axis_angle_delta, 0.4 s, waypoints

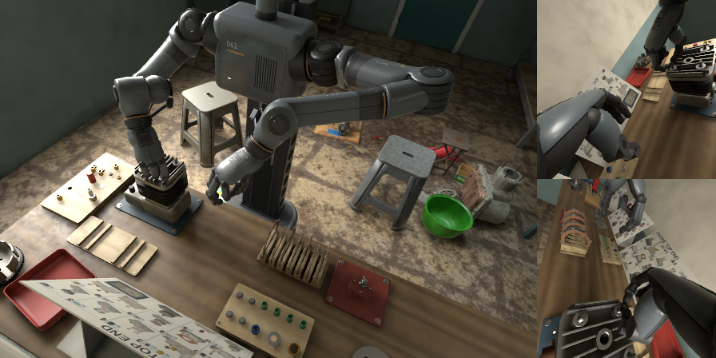R 507 -73 191, 0 0 -100, 64 77 0, 3, tips 17 32 108, 25 59 109, 6 45 64, -14 42 56. L 505 144 243, 0 0 -100, -83 56 0, 47, tips 17 -15 124, 26 -78 125, 6 -78 125, -13 -40 66. Base. Camera 946 400 832, -65 -24 -72, -43 90 9

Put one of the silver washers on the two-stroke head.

right position: -0.1 -0.1 -0.4; gripper: 0.0; thumb: 0.1 0.9 -0.4; index: -0.1 -0.9 -0.5; middle: 0.0 0.0 0.0; ring: 0.0 0.0 0.1
left position: 0.0 0.0 0.0; gripper: 4.7; thumb: 0.0 0.0 0.0; index: 0.0 -0.1 0.0; middle: 0.0 0.0 0.0; ring: 0.0 0.0 -0.1
base: 0.0 0.0 0.0
